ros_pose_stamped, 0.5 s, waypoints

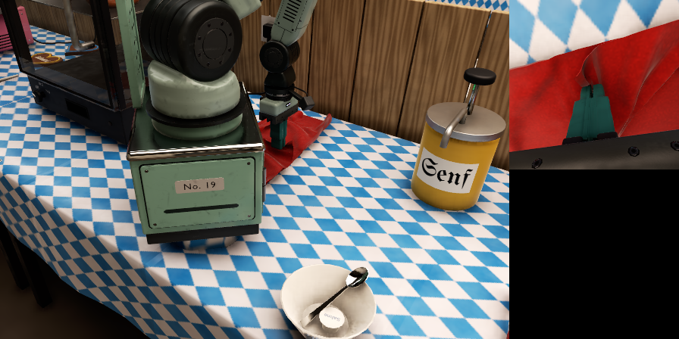R 194 224 33, 1 -4 -100, -72 -70 2, 2. Camera -2 -694 573, 12 82 -55, 99 -14 0
pose: {position: {x: 0.1936, y: 0.2238, z: 0.0329}, orientation: {x: 0.921, y: -0.389, z: 0.012, w: 0.017}}
gripper: {position: 0.0017}

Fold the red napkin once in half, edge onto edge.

pose: {position: {x: 0.1904, y: 0.2239, z: 0.0375}, orientation: {x: 0.917, y: -0.398, z: 0.019, w: 0.029}}
gripper: {position: 0.0000}
